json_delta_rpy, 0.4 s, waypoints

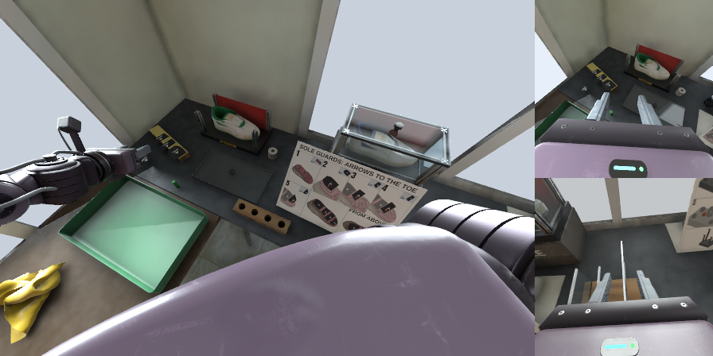R -27 -697 1043, 53 -55 -64, -72 -69 0, 45. L 561 195 1224, 77 -28 -57, -35 -94 0, 51. Base. Camera 116 -25 1625, 49 -19 -85, -35 -94 0

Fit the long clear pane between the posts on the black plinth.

{"right": {"position": {"x": -6.2, "y": 10.2, "z": -34.3}, "rotation": {"roll": 2.9, "pitch": 3.1, "yaw": 0.1}, "grip": 0.21}, "left": {"position": {"x": -0.1, "y": 0.0, "z": 0.0}}}
